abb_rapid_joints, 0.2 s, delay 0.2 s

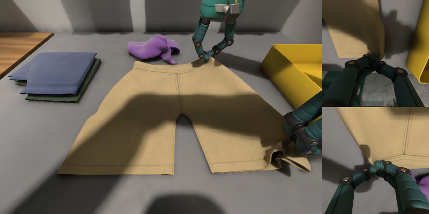R joints 86 40 -84 73 89 -74 -39, 540 -132 835, 0 0 -100, 0 100 0, 0, tips 0 -6 141, 12 6 144, -12 7 144. L joints 108 -5 -95 79 -83 67 14, 272 -207 849, 0 0 -100, 0 -100 0, 0, tips 0 -3 140, 12 1 144, -12 4 141. Torso joints 480. Base. Head 0 50. Camera 185 0 1030, 64 0 -77, 0 -100 0
T_ROB_R: MoveAbsJ [85.7,39.7,-84.3,72.9,89.1,-74.0,-39.1], vmax, fine, tool0;
T_ROB_R: g_MoveTo 0.0;
T_ROB_R: Set_thumb [0.0,-5.5,141.3];
T_ROB_R: Set_index [11.5,5.7,144.0];
T_ROB_R: Set_middle [-11.5,7.2,144.2];
T_ROB_L: MoveAbsJ [108.5,-4.6,-94.7,79.2,-83.2,66.9,13.8], vmax, fine, tool0;
T_ROB_L: g_MoveTo 0.0;
T_ROB_L: Set_thumb [0.0,-3.0,139.7];
T_ROB_L: Set_index [11.5,1.4,143.5];
T_ROB_L: Set_middle [-11.5,4.4,140.7];
Set_torso [480.1];
Set_base [0.0,0.0,0.0];
Set_head [0.0,49.9];

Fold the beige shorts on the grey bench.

T_ROB_R: MoveAbsJ [86.8,39.5,-83.7,73.3,89.6,-75.2,-38.4], vmax, fine, tool0;
T_ROB_R: Set_thumb [0.0,16.3,127.0];
T_ROB_R: Set_index [11.5,-13.2,133.6];
T_ROB_R: Set_middle [-11.5,-12.4,133.8];
T_ROB_L: MoveAbsJ [110.0,-1.8,-93.3,83.0,-82.3,67.9,14.7], vmax, fine, tool0;
T_ROB_L: Set_thumb [0.0,-21.3,126.4];
T_ROB_L: Set_index [11.5,19.4,132.4];
T_ROB_L: Set_middle [-11.5,17.5,133.5];
Set_base [-0.1,0.0,0.0];
